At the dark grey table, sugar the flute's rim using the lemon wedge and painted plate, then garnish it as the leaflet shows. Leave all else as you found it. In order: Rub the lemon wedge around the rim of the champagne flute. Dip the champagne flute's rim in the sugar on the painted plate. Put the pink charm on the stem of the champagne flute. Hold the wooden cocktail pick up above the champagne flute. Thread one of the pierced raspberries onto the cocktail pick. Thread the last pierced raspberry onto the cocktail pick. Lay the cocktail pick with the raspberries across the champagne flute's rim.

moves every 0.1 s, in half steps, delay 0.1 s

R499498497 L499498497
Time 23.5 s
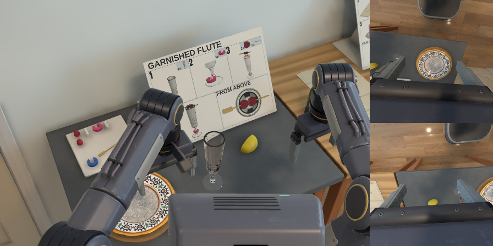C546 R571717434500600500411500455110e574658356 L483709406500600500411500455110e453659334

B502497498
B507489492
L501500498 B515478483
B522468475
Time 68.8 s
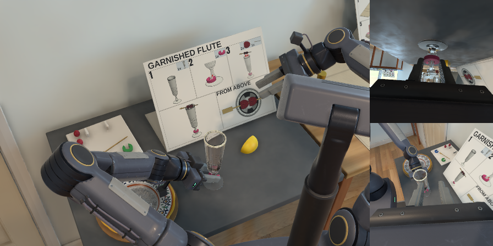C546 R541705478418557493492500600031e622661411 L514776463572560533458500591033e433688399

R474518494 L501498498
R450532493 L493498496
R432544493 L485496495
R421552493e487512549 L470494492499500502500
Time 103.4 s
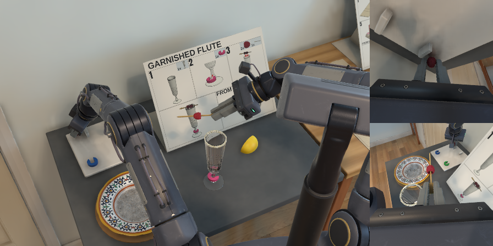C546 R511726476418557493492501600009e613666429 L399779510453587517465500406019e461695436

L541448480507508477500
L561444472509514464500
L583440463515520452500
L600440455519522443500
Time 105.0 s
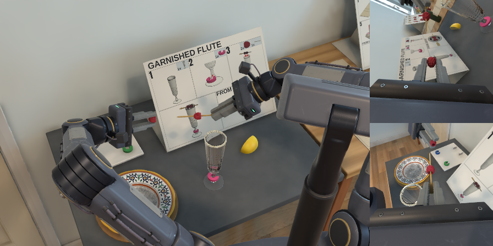C546 R511726476418557493492501600009e613666429 L472729476579528555495592461019e447670381

L537488492
L521494497502500496500
L512498499
hold
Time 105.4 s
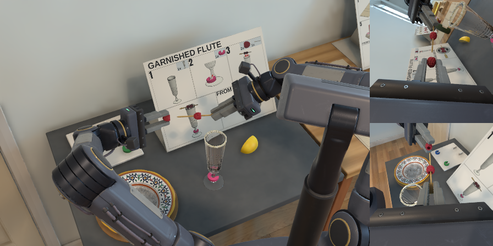C546 R511726476418557493492501600009e613666429 L481725474582517554503594466019e447669381

hold
hold
hold
L501498498
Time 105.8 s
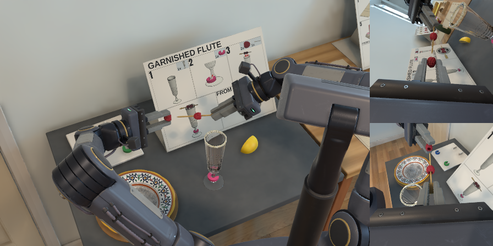C546 R511726476418557493492501600009e613666429 L481725474582517554503594466019e447669381

hold
hold
hold
hold
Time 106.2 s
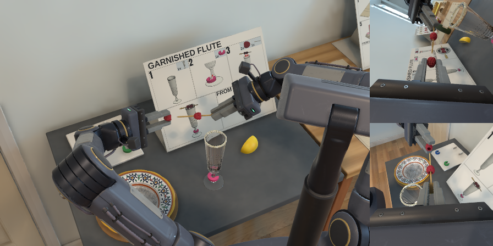C546 R511726476418557493492501600009e613666429 L481725474582517554503594466019e447669381

hold
hold
hold
hold
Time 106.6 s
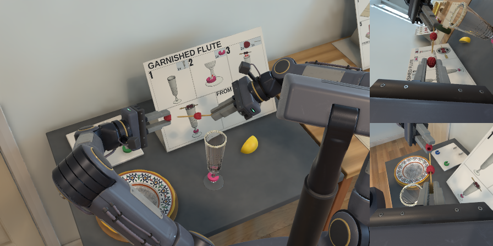C546 R511726476418557493492501600009e613666429 L481725474582517554503594466019e447669381

hold
hold
hold
hold
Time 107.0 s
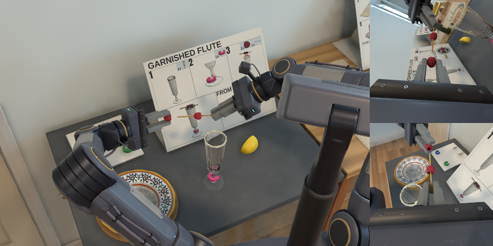C546 R511726476418557493492501600009e613666429 L481725474582517554503594466019e447669381

hold
hold
hold
hold
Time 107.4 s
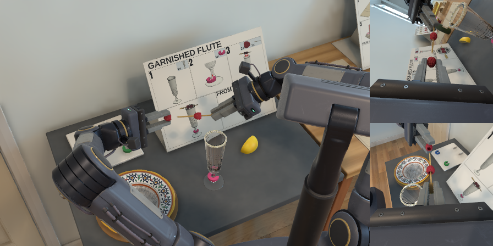C546 R511726476418557493492501600009e613666429 L481725474582517554503594466019e447669381

hold
hold
hold
hold
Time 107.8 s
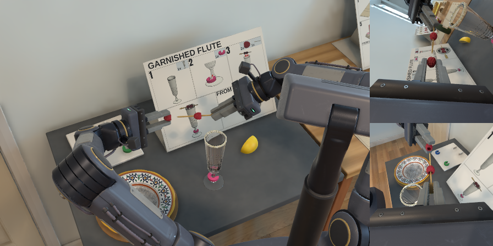C546 R511726476418557493492501600009e613666429 L481725474582517554503594466019e447669381

hold
hold
hold
hold
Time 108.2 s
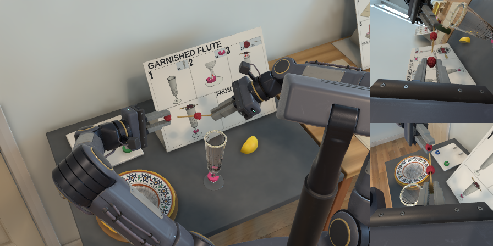C546 R511726476418557493492501600009e613666429 L481725474582517554503594466019e447669381

hold
hold
hold
hold
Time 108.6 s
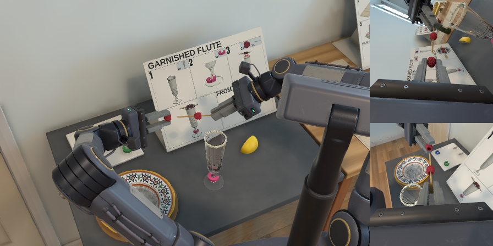C546 R511726476418557493492501600009e613666429 L481725474582517554503594466019e447669381

hold
hold
hold
hold
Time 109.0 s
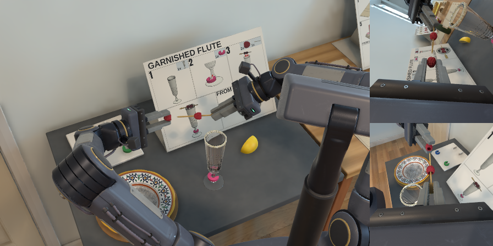C546 R511726476418557493492501600009e613666429 L481725474582517554503594466019e447669381

hold
hold
hold
hold
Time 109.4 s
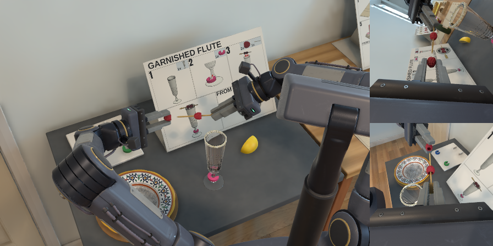C546 R511726476418557493492501600009e613666429 L481725474582517554503594466019e447669381

hold
hold
L503498499499502502500
L503498499500502504500
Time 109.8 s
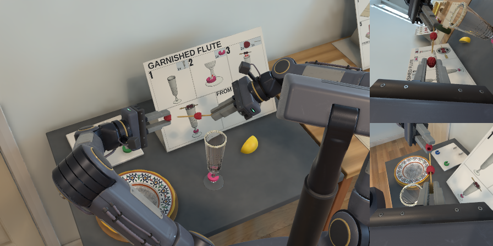C546 R511726476418557493492501600009e613666429 L481725474582517554503594466019e447669381

L506498501501502507500
L509500500501502507500
L513500500498502508500
L516500499499502506500
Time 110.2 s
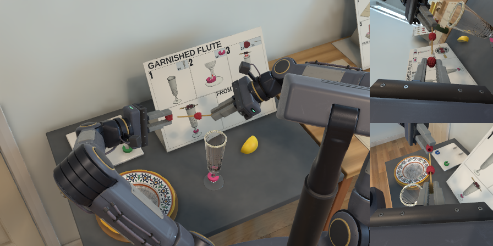C546 R511726476418557493492501600009e613666429 L482726475582521553498594466019e448669381

L521498499500502504500
L521498499
L525498499
L527498500
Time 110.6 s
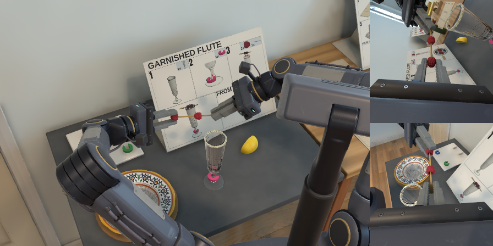C546 R511726476418557493492501600009e613666429 L486726475582523552495594466019e449668381

L529500501
L531500500
L534500499
L534500499
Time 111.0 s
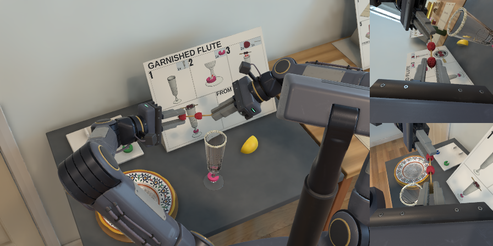C546 R512726476418557493492501600009e613666429 L492726475582523552495594466019e450667381

L527500500
L522498500500500500517
L513498500
L509498500
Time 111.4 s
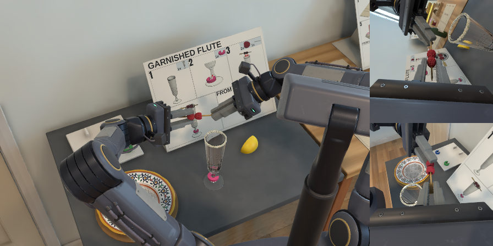C546 R511726476418557493492501600009e613666429 L498726476582523552495594466019e451667381

L505498498
hold
hold
hold
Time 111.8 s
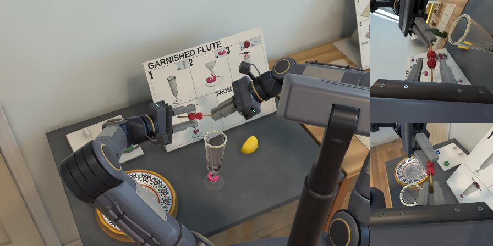C546 R511726476418557493492501600009e613666429 L498726476582523552495594466036e451667381

hold
hold
hold
hold
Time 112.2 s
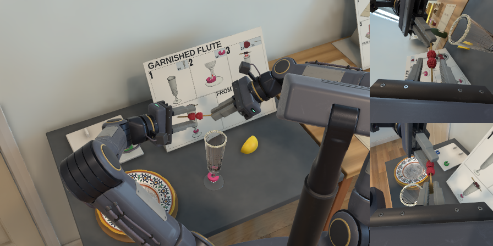C546 R511726476418557493492501600009e613666429 L498726476582523552495594466036e451667381

hold
hold
hold
hold
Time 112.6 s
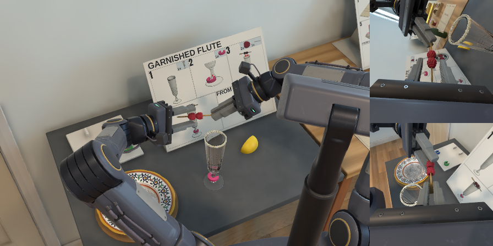C546 R511726476418557493492501600009e613666429 L498726476582523552495594466036e451667381

hold
L492498494
L480496490
L465492485
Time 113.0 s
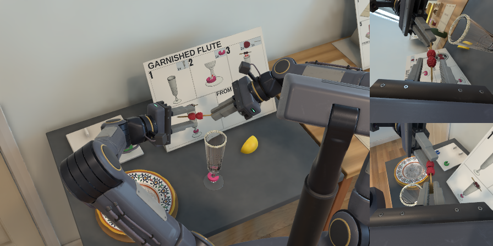C546 R511726476418557493492501600009e613666429 L497726475582523552495594466036e451667381

L451488478
L434482472
L422478473
R505500494 L425476481
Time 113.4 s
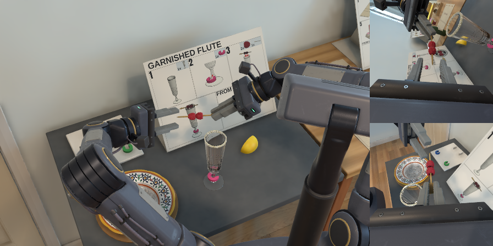C546 R511726476418557493492501600009e613666429 L485723471582523552495594466036e453665378

R512500488 L434474490
R525500477 L453478495
R534502468 L473486496
R543502463501500498500
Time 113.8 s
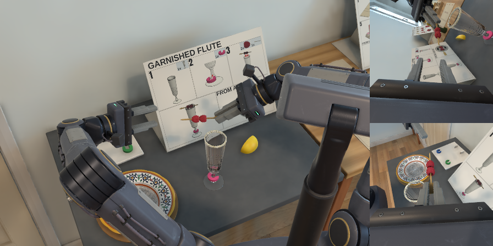C546 R515727473418557493492500600009e615665427 L472718469582523552495594466036e452666376

R545504458 L499496497
R543508461
R535512470 L501498498
R522514482
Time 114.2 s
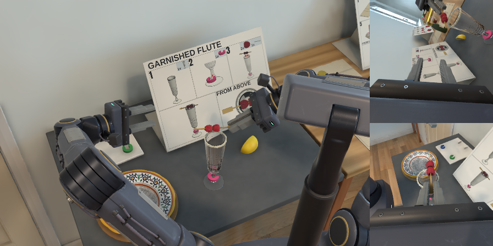C546 R524728465419558493492500600009e620662417 L471718469582523552495594466036e452666376

R512514490
R504512495
R501510498
hold
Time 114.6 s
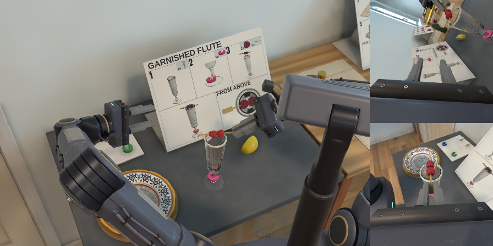C546 R526731463419558493492500600009e621662415 L471718469582523552495594466036e452666377

hold
hold
hold
hold
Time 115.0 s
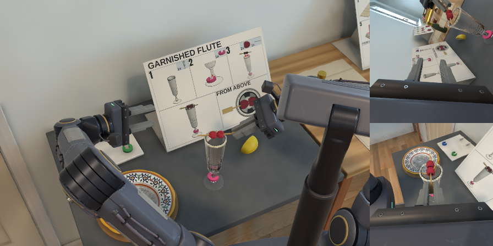C546 R525732463419558493492500600009e621662416 L471718469582523552495594466036e452666376

hold
hold
hold
hold
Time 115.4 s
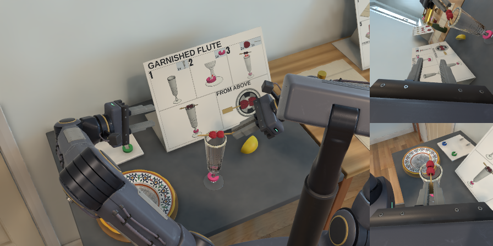C546 R525731463419558493492500600009e621662416 L471718469582523552495594466036e452666376

hold
hold
hold
hold
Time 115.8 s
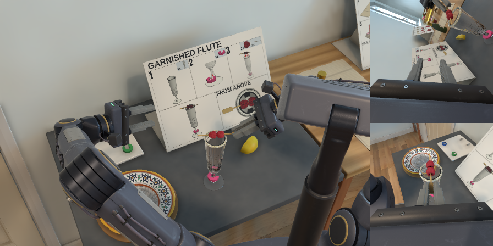C546 R525731463419558493492500600009e621662416 L471718469582523552495594466036e452666376

hold
hold
hold
hold
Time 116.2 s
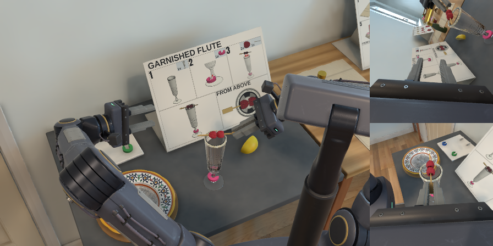C546 R525731463419558493492500600009e621662416 L471718469582523552495594466036e452666376

hold
hold
hold
hold
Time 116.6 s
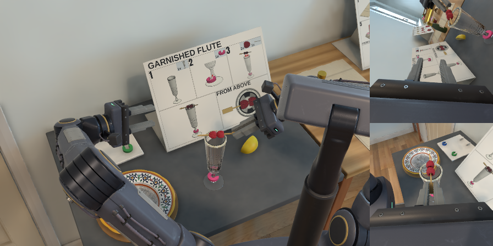C546 R525731463419558493492500600009e621662416 L471718469582523552495594466036e452666376

hold
hold
hold
hold
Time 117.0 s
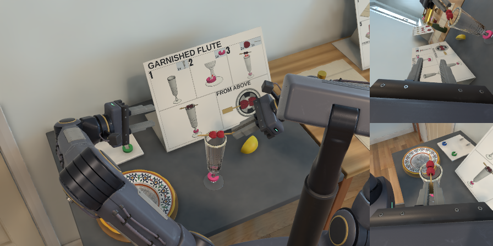C546 R525731463419558493492500600009e621662416 L471718469582523552495594466036e452666376

hold
hold
hold
hold
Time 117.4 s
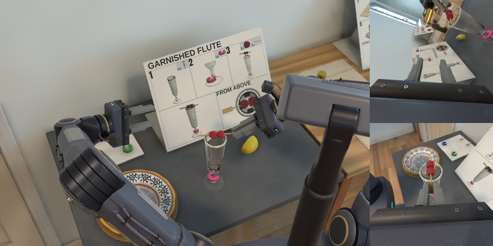C546 R525731463419558493492500600009e621662416 L471718469582523552495594466036e452666376

hold
hold
hold
hold
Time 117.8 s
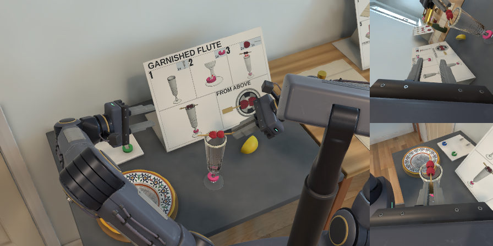C546 R525731463419558493492500600009e621662416 L471718469582523552495594466036e452666376

hold
hold
hold
hold
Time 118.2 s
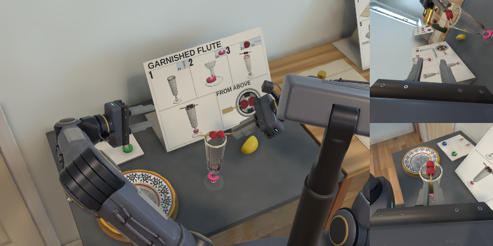C546 R525731463419558493492500600009e621662416 L471718469582523552495594466036e452666376

hold
hold
hold
hold
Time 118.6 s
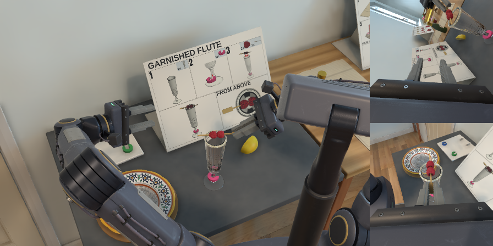C546 R525731463419558493492500600009e621662416 L471718469582523552495594466036e452666376

hold
hold
hold
hold
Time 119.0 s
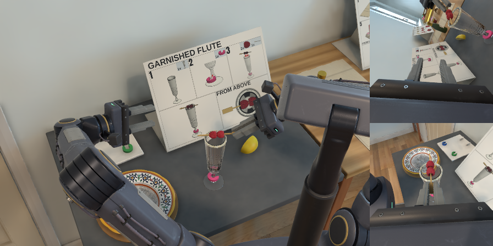C546 R525731463419558493492500600009e621662416 L471718469582523552495594466036e452666376

hold
hold
hold
hold
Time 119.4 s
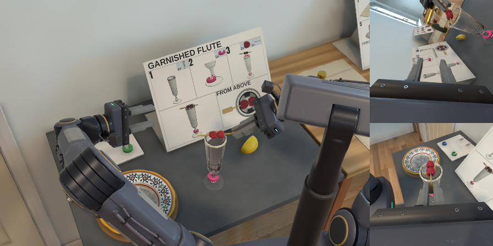C546 R525731463419558493492500600009e621662416 L471718469582523552495594466036e452666376

hold
hold
hold
hold
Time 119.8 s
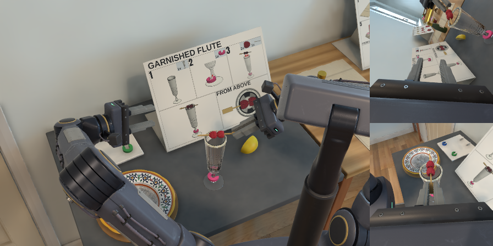C546 R525731463419558493492500600009e621662416 L471718469582523552495594466036e452666376

hold
hold
hold
hold
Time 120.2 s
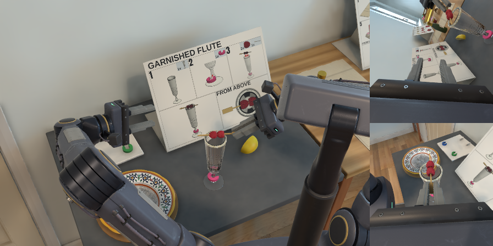C546 R525731463419558493492500600009e621662416 L471718469582523552495594466036e452666376

R501500498
R499502497
R499506497
R499506497
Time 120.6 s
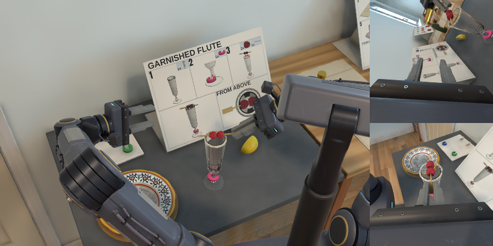C546 R525732463419558493492500600009e621662416 L471718469582523552495594466036e452666376

R499508497
R499508497
R501508498
hold
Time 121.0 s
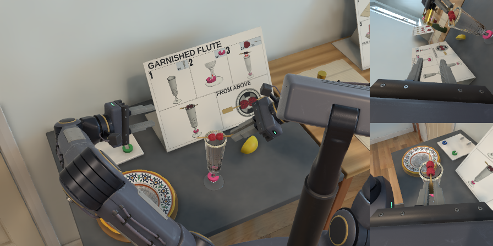C546 R525734463419558493492500600009e620662417 L471718469582523552495594466036e452666376

R503502499
hold
R500500500
hold
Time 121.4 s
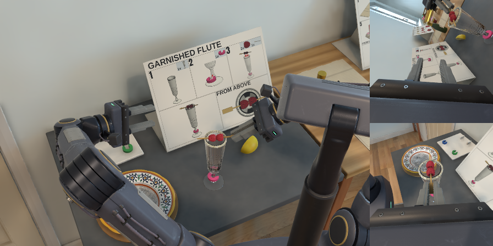C546 R525735463419558493492500600009e620663418 L471718469582523552495594466036e452666376

hold
hold
hold
hold
